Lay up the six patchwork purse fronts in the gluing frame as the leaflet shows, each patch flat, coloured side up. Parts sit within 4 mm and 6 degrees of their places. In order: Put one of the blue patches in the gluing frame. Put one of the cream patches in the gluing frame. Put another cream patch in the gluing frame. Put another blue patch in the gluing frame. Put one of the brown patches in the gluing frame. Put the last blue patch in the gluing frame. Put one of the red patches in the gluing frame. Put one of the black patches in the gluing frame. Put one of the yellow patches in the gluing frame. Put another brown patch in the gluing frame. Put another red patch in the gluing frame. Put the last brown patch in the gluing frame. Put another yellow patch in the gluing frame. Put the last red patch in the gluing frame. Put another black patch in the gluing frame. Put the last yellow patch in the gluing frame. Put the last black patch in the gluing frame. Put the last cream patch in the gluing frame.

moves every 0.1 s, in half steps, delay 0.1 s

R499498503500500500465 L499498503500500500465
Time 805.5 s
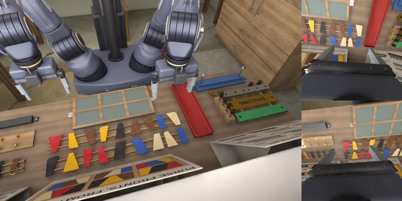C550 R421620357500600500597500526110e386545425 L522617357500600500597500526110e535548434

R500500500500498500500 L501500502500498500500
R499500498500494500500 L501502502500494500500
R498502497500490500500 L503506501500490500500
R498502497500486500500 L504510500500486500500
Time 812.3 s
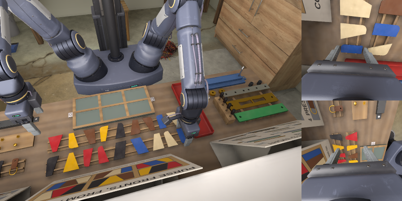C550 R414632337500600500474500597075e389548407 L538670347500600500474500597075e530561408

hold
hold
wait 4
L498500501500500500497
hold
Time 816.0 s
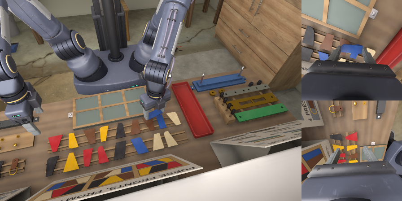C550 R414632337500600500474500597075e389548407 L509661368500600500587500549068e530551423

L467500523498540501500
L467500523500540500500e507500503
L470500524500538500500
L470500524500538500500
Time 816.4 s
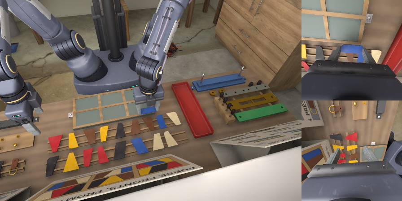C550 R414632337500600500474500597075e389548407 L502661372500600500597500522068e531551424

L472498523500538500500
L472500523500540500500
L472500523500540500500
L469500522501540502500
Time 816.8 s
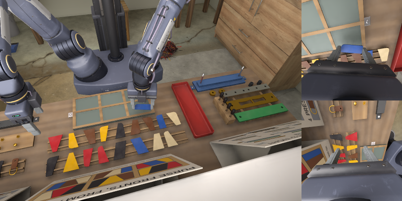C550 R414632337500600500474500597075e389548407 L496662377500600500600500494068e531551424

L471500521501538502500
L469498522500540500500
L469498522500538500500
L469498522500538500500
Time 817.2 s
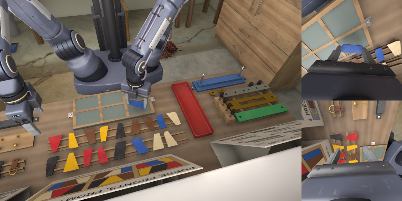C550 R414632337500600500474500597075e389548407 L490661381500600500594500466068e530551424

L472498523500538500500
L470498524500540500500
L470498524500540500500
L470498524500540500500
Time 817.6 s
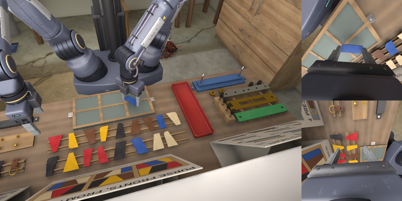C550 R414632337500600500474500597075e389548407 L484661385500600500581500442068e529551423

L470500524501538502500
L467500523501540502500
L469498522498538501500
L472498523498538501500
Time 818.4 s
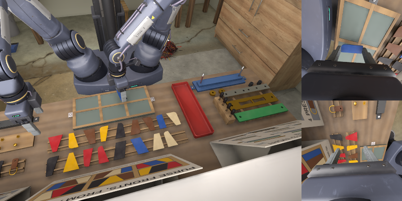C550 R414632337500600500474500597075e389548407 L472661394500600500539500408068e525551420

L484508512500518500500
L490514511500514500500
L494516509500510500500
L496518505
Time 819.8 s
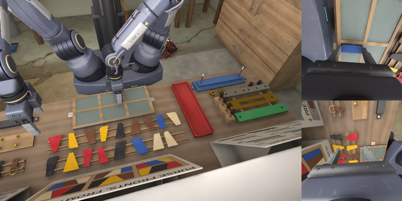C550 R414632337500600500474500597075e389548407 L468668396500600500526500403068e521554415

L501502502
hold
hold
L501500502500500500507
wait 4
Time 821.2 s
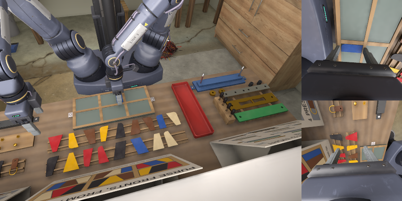C550 R414632337500600500474500597075e389548407 L468669396500600500525500403074e521554414

L502480503
L503474501
L504474495
L512478485
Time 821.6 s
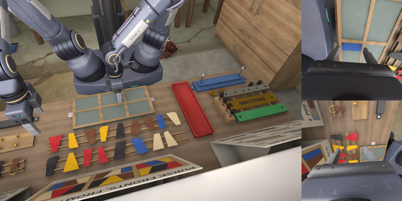C550 R414632337500600500474500597075e389548407 L469665396500600499525500403075e522553417

L522480474
L533488460
L543494449
L553498438
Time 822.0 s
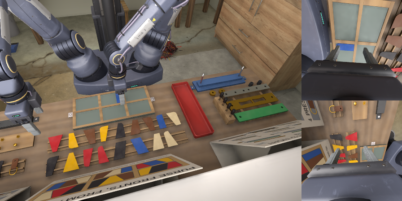C550 R414632337500600500474500597075e389548407 L474662390500600500525500403075e527553418

L561500432
L565500427
L563502428
L561500428
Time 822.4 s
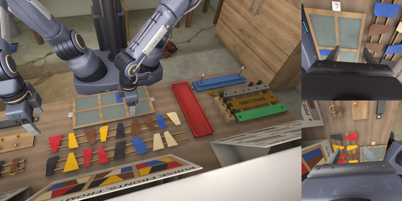C550 R414632337500600500474500597075e389548407 L486662375499600500525500403075e533556416

L561500425
L561498425
L560498426e526530474
L561498428
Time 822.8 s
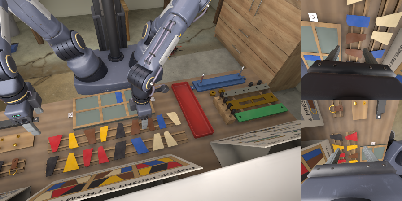C550 R414632337500600500474500597075e389548407 L498662359500600500525500403075e539560412

L557498433
L550500442
L543502449
L532506461
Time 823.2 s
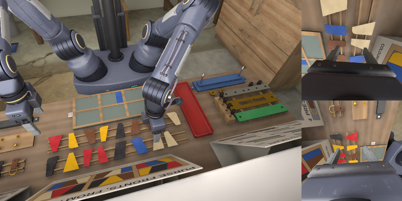C550 R414632337500600500474500597075e389548407 L509662346499600500525500403075e543566407

L520512473
L509520487
L504524495500498500500
L503524501
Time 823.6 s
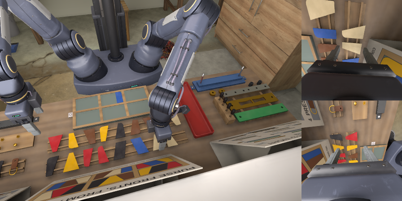C550 R414632337500600500474500597075e389548407 L513665340500600500525500403075e544570404

L501520502
L501516502
L501510502
hold
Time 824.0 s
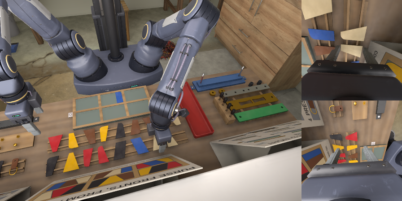C550 R414632337500600500474500597075e389548407 L513669340500600500526500403075e544572402

hold
hold
L499500503500500500490
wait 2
L501498502
hold
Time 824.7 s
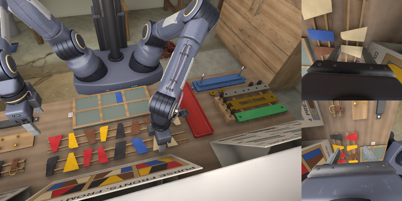C550 R414632337500600500474500597075e389548407 L513670340500600500526500403068e544572402

hold
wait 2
L500486500
L498474501
L498466504
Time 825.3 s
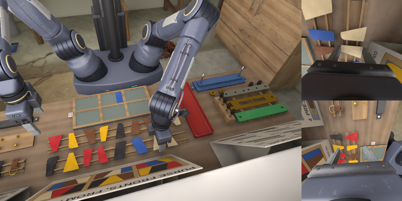C550 R414632337500600500474500597075e389548407 L514668340500600500526500403068e544572402

L495466508
L488468515
L478476526
L468484535
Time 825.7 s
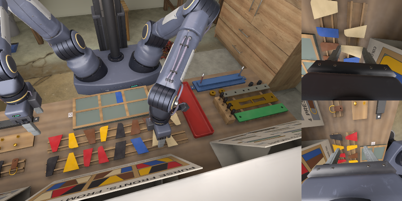C550 R414632337500600500474500597075e389548407 L512662342500600500526500403068e543569405

L459494543
L448498557
L442500566
L438500570
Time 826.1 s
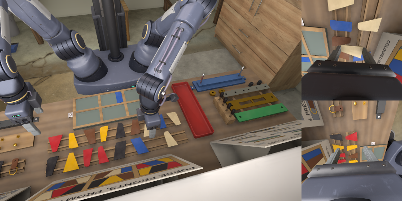C550 R414632337500600501474500597075e389548407 L503661352500600500526500403068e541564409

L437500569
L434498568
L434496571
L434498571
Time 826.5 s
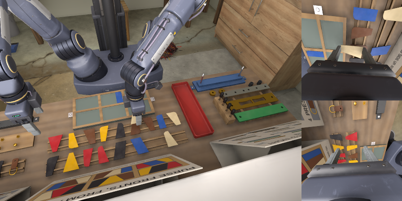C550 R414632337500600500474500597075e389548407 L490661366500600500526500403068e536559412

L432500572e473488506
L435500570
L437498569
L441498564
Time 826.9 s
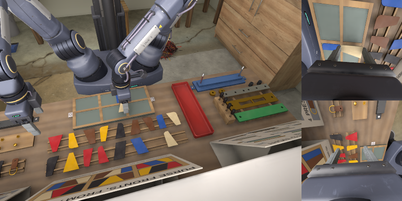C550 R414632337500600501474500597075e389548407 L476661380500600500526500403068e530556414

L445502559
L454506551
L462508541
L472512530
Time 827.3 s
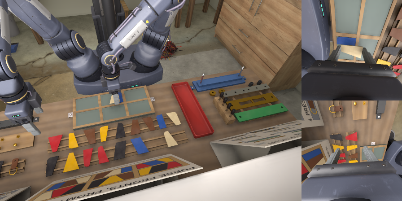C550 R414632337500600500474500597075e389548407 L465662391500600500526500403068e522554415

L482518521
L490520511
L495518503
L501512502
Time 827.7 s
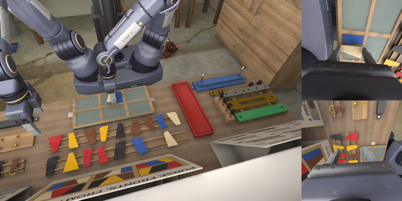C550 R414632337500600500474500597075e389548407 L462665395500600500526500403068e518554413

L501508502
L501504502
hold
hold
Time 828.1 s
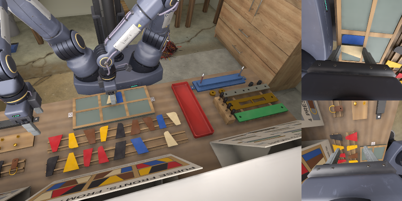C550 R414632337500600500474500597075e389548407 L462667395500600500526500403068e517555412

L501502502499500498500
L501504502
L501506502
L501506502
hold
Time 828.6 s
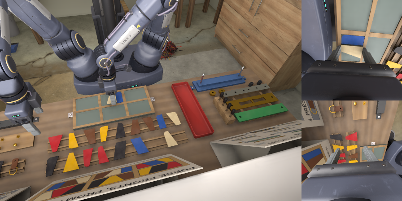C550 R414632337500600500474500597075e389548407 L462668395500600500526500403068e516555412

hold
hold
L501498502500500500507
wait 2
L501500502
hold
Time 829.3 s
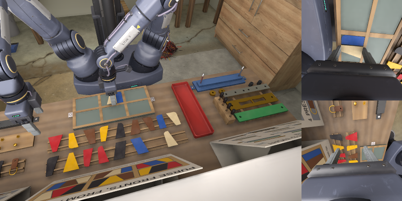C550 R414632337500600500474500597075e389548407 L462668395500600500526500403070e516556411

hold
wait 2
L501490502
L502480503
L504474502
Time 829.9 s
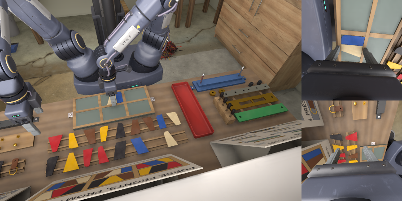C550 R414632337500600500474500597075e389548407 L462668395500600500526500403075e516555412

L506474501
L516476495
L527480490
L542488485
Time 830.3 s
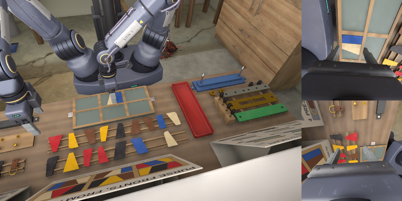C550 R414632337500600500474500597075e389548407 L463663394501600500526500403075e519554415

L557494482
L573498477
L583500473
L585500469
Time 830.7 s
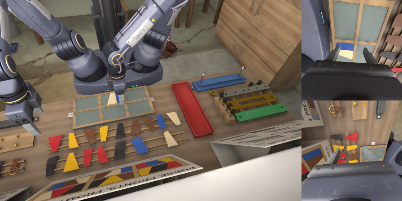C550 R414632337500600500474500597075e389548407 L474661390500600500526500403075e527553419

L584498468
L586498467
L587500468
L588500467
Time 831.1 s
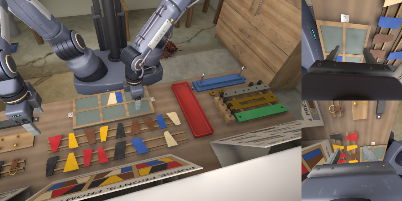C550 R414632337500600500474500597075e389548407 L492661383500600500526500403075e537553423

L587500468
L585500469
L586500471
L584498472
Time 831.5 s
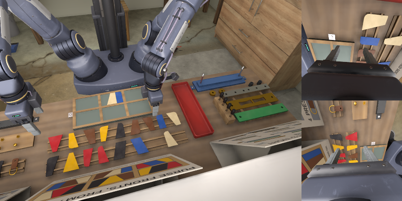C550 R414632337500600500474500597075e389548407 L509662376500600500526500403075e545554427

L576498475
L566498477
L553502483
L539508487500500500500
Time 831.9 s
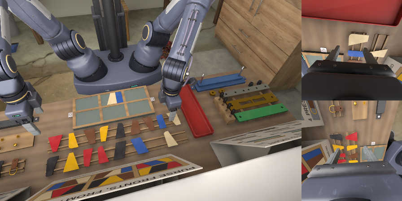C550 R414632337500600500474500597075e389548407 L525662370500600500526500403075e550556429

L528514492
L514518496
L506522498
L500522500
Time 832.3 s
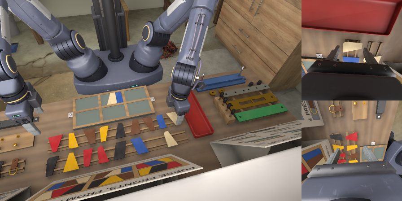C550 R414632337500600500474500597075e389548407 L532664368500600500526500403075e552558427

L500522500
L498518501
L499512503
L499504503
